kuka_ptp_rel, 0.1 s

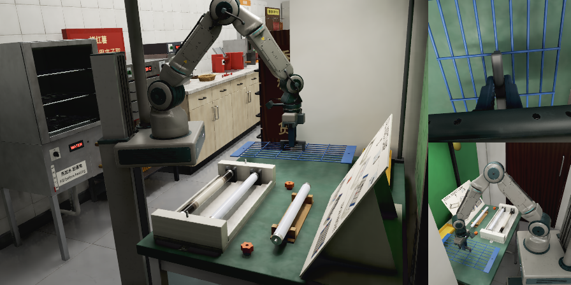R joints 20 37 21 113 -23 34 37, 527 -28 80, 1 -1 -100, 36 93 0, 14. Torso joints 571. Base. Camera 360 -1363 485, -9 96 -28, 99 8 -7

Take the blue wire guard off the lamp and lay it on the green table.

PTP_REL {A1 -0.88, A2 1.54, A3 -1.12, A4 -0.04, A5 -0.75, A6 -1.64, A7 0.68}
GRIP(0.0)
